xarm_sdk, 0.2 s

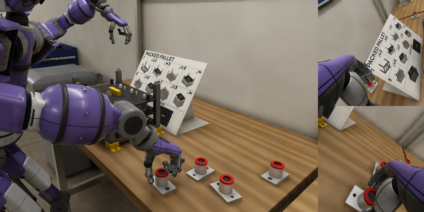R 491 -360 37, 0 0 -100, 92 40 0, 54, tips 15 12 124, 23 81 125, 6 81 125, -10 40 66. L 400 370 308, 0 0 -100, -96 30 0, 53, tips 15 -13 125, 24 -81 125, 7 -81 125, -10 -40 66. Base. Camera 392 -909 451, 15 92 -36, 99 -16 0
right.set_servo_cartesian([491.0, -360.1, 36.7, -180.0, 0.1, 113.5])
right.set_gripper_position(479)
right.move_thumb(14.7, 12.1, 124.1)
right.move_index(23.5, 81.4, 125.1)
right.move_middle(5.9, 81.0, 125.3)
right.move_ring(-9.9, 40.4, 65.9)
left.set_servo_cartesian([399.8, 369.6, 308.2, -179.9, -0.2, -107.2])
left.set_gripper_position(466)
left.move_thumb(14.8, -13.2, 124.5)
left.move_index(24.1, -80.7, 125.4)
left.move_middle(6.8, -81.0, 125.4)
left.move_ring(-9.8, -40.1, 65.9)
base.move(0.0, 0.0, 0.0)

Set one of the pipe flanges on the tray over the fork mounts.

right.set_servo_cartesian([490.7, -360.2, 33.0, -180.0, 0.2, 113.5])
right.set_gripper_position(484)
right.move_thumb(14.7, 12.2, 124.1)
right.move_index(23.5, 81.2, 124.7)
right.move_middle(5.8, 80.8, 124.9)
right.move_ring(-9.9, 40.4, 66.0)
left.set_servo_cartesian([399.7, 369.7, 308.0, -179.9, -0.2, -107.2])
left.set_gripper_position(465)
left.move_thumb(14.8, -12.5, 124.5)
left.move_index(24.2, -80.6, 125.4)
left.move_middle(6.8, -80.9, 125.4)
left.move_ring(-9.8, -40.1, 66.0)
base.move(-0.1, 0.0, 0.0)
